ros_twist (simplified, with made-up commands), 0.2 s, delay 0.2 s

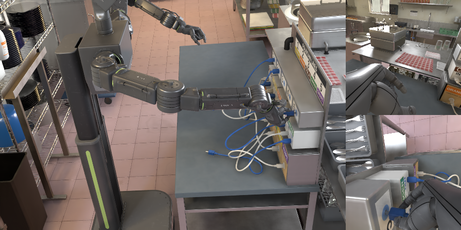R 746 -295 311, 74 64 -20, -8 -21 -97, 4, tips 11 29 104, 13 52 105, 6 38 53, -9 36 47, -18 35 42. L 444 364 333, 45 -54 -71, -76 -65 0, 15, tips 13 -20 104, 13 -59 105, 5 -36 63, -8 -34 55, -18 -33 50. Base. Camera 428 -1563 1178, -7 83 -55, 100 3 -9

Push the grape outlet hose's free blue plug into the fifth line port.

right_twist: {linear: {x: 0.002, y: -0.001, z: -0.002}, angular: {x: 0.00, y: 0.00, z: 0.00}}
right_gripper: {position: 0.000}
right_thumb: {thumb_x: 0.000, thumb_y: 0.000, thumb_z: 0.000}
right_index: {index_x: 0.000, index_y: 0.000, index_z: 0.000}
right_middle: {middle_x: 0.000, middle_y: 0.000, middle_z: 0.000}
right_ring: {ring_x: 0.000, ring_y: 0.000, ring_z: 0.000}
right_little: {little_x: 0.000, little_y: 0.000, little_z: 0.000}
left_twist: {linear: {x: 0.000, y: 0.000, z: 0.000}, angular: {x: 0.00, y: 0.00, z: 0.00}}
left_gripper: {position: 0.014}
left_thumb: {thumb_x: 0.000, thumb_y: 0.000, thumb_z: 0.000}
left_index: {index_x: 0.000, index_y: 0.000, index_z: 0.000}
left_middle: {middle_x: 0.000, middle_y: 0.000, middle_z: 0.000}
left_ring: {ring_x: 0.000, ring_y: 0.000, ring_z: 0.000}
left_little: {little_x: 0.000, little_y: 0.000, little_z: 0.000}
cmd_vel: {linear: {x: 0.000, y: 0.000}, angular: {z: 0.00}}
